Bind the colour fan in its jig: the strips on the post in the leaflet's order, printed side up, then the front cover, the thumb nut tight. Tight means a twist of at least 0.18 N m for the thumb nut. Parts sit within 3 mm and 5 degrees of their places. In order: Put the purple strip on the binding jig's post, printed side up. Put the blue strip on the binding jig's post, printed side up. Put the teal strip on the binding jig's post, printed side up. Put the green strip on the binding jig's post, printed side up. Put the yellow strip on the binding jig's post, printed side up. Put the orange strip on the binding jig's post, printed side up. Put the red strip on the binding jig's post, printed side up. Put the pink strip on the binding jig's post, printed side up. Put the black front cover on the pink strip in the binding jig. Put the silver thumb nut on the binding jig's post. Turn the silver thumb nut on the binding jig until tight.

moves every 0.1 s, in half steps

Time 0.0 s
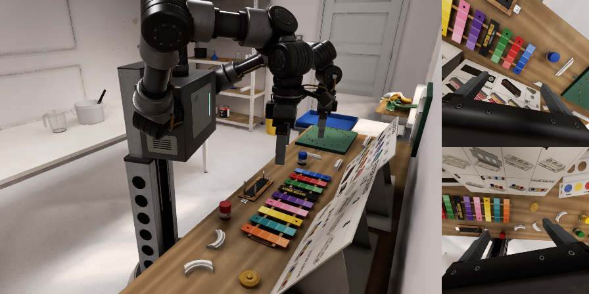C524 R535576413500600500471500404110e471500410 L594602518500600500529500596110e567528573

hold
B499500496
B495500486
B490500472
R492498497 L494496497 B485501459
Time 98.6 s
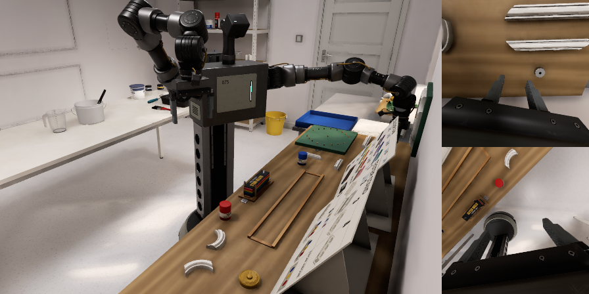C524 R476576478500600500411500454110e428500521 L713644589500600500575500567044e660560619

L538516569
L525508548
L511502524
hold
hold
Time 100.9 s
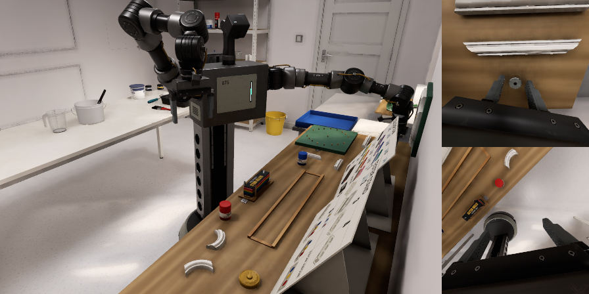C524 R476576478500600500411500454110e429501522 L720655600500600500574500567044e661572618

hold
hold
hold
hold
hold
L500500502500500500490
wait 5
L500474500
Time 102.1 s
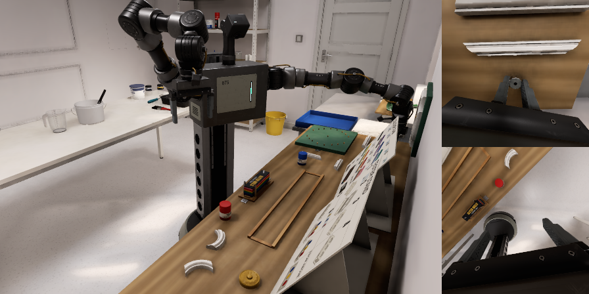C524 R476576478500600500411500454110e429501522 L720655600500600500574500567025e661572618

L500448498
L498426500
L494424501
L488442498
L479466493500502500500
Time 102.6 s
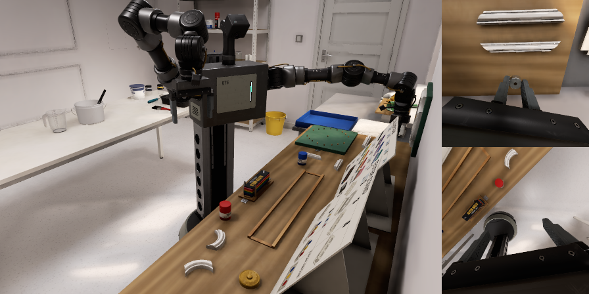C524 R475576478500600500411500454110e429501522 L719640600500600500574500567025e660562620

L464486484500504500500
L451494474500506500500
L437496464500510500500
L422496456500512500500
L407498449500512502500e500488536
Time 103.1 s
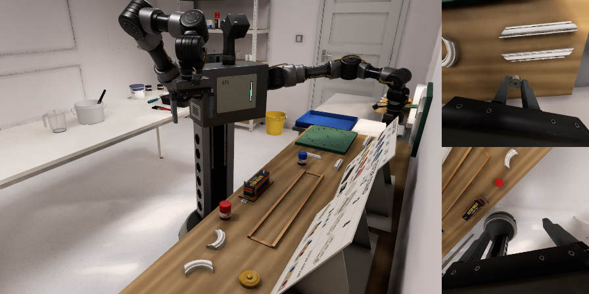C524 R476576478500600500411500454110e429501522 L705638592501600500579499561025e662558634

L395500446500514502500e501490522
L384498438500516502500e497482504
L376498435500516502500e496480485
L371496432500516502500e494482471
L371496434500518502500e494484459
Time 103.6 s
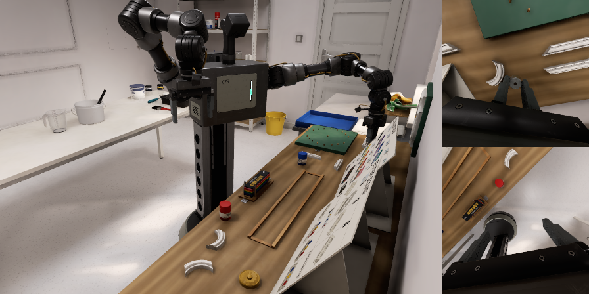C524 R476576478500600500411500454110e428500521 L675637577502600500587499550025e661553634

L374500436499518504500e492488446
L374502434499518504500e486476431
L374504436502516502500e480470418
L374502436502516502500e475474409
L371502434500518502500e468482402
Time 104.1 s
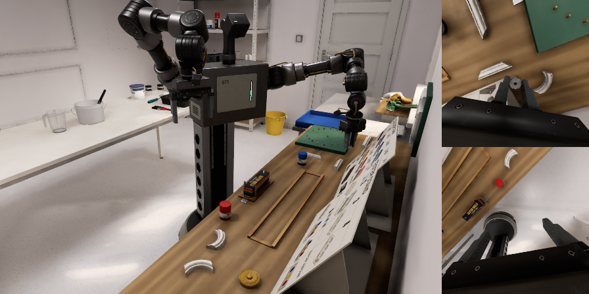C524 R476576478500600500411500454110e428500521 L642637560501600500593499536025e657547615

L373502434500518502500e461486397
L374502434500518502500e452490393
L374502434502516502500e444492392
L373502430500516502500e434494391
L371500428500518502500e424496391
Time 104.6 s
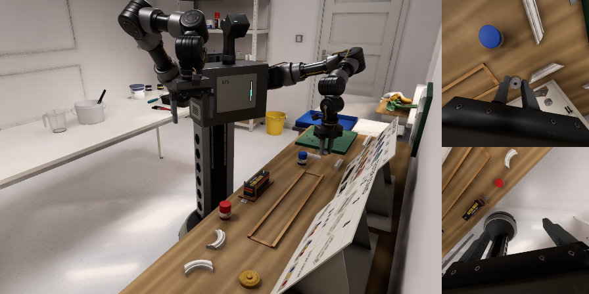C524 R476576478500600500411500454110e428500521 L609637543500600500598500521025e643544587

L373500432500518500500e416498398
L376502437500516500500e409502407
L378502437500516502500e406504415
L384502436500516502500e403504422
L391500435498516500500e401504432
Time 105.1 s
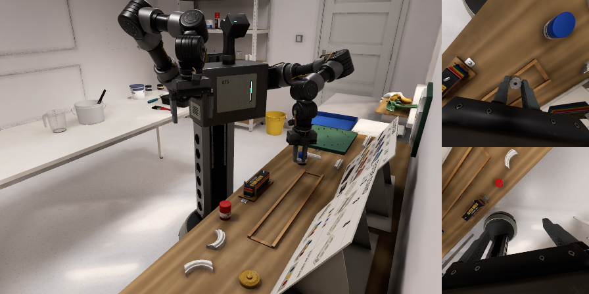C524 R476576478500600500411500454110e428500521 L577638526500600501600500506025e618544563

L398502440498516500500e404508443
L407500449498514500500e410506454
L415500459498512502500e417504463
L424500466500510502500
L434500472500508500500
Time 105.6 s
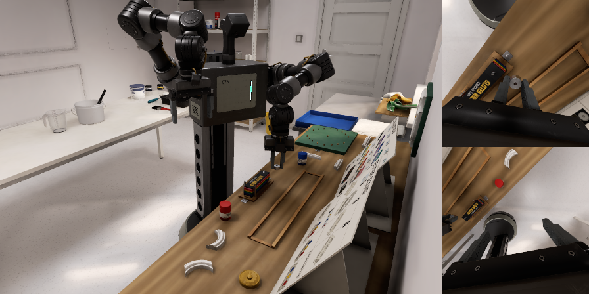C524 R476576478500600500411500454110e428500521 L552638513500600500600500494025e595546551

L445498475500506500500
L457498479498506500500
L470500485
L479502491500502500500
L489502494
